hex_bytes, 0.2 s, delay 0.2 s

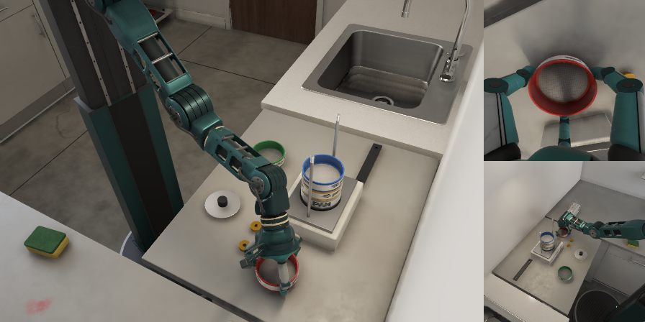R 22 901 536, 0 100 0, -20 0 98, 96, tips 0 -59 152, 48 28 153, -47 27 152. Base. Camera 932, -5 71 71, 100 7 0

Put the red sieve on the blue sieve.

68F7EA6A87FA7D97BA737800800800800800800800800800800800800
